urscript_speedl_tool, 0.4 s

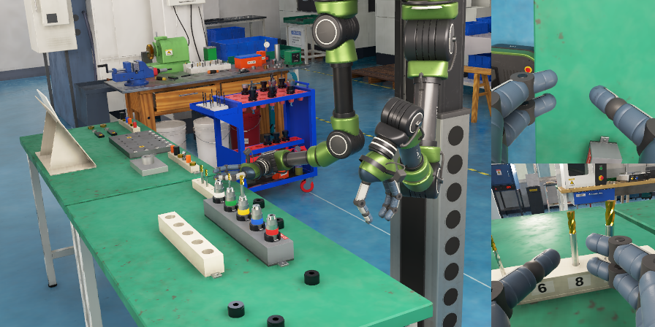R -139 716 2216, -96 0 -29, -29 0 96, 22, tips 0 -20 146, 12 19 147, -12 19 146. L 271 577 1420, 0 100 0, -90 0 -45, 28, tips 0 23 146, 12 -22 147, -12 -22 147. Base. Camera 781, -2 29 96, 100 6 0

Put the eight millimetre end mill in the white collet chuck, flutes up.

speedl(in_tool([0.000, 0.000, 0.013, -0.01, 0.01, 0.00]), a=5) # right
rq_move(209) # right
set_thumb([0.000, 0.000, 0.000]) # right
set_index([0.000, 0.000, 0.000]) # right
set_middle([0.000, 0.000, 0.000]) # right
speedl(in_tool([0.000, 0.000, 0.000, 0.00, 0.00, 0.00]), a=5) # left
rq_move(197) # left
set_thumb([0.000, 0.000, 0.000]) # left
set_index([0.000, 0.000, 0.000]) # left
set_middle([0.000, 0.000, 0.000]) # left
set_base([0.000, 0.000, 0.000])
